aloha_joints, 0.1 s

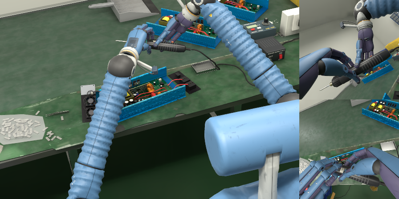R joints 81 19 -33 70 -112 96 -97, 937 -77 259, -20 83 -52, 73 -23 -64, 29, tips 14 21 145, 22 64 143, 6 65 142, -11 64 138. L joints 64 13 -32 94 35 -42 13, 944 -48 259, 61 -51 -61, -52 32 -79, 35, tips 15 -17 145, 23 -67 143, 5 -66 142, -10 -63 138. Torso joints 230. Camera -496 399 1206, 75 -23 -62, -33 -94 -5
[1.119, 0.235, -0.559, 1.637, 0.605, -0.737, 0.222, 0.30, 0.015, -0.017, 0.145, 0.023, -0.067, 0.143, 0.005, -0.066, 0.142, -0.010, -0.063, 0.138, 1.419, 0.327, -0.570, 1.225, -1.957, 1.669, -1.691, 0.25, 0.014, 0.021, 0.145, 0.022, 0.064, 0.143, 0.006, 0.065, 0.142, -0.011, 0.064, 0.138, 0.230]

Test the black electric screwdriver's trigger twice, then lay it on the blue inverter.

[1.120, 0.235, -0.559, 1.636, 0.606, -0.738, 0.221, 0.17, 0.017, -0.043, 0.144, 0.021, -0.050, 0.137, 0.005, -0.059, 0.140, -0.011, -0.060, 0.136, 1.420, 0.327, -0.570, 1.226, -1.957, 1.670, -1.692, 0.12, 0.016, 0.047, 0.144, 0.020, 0.048, 0.137, 0.006, 0.056, 0.138, -0.011, 0.056, 0.136, 0.230]
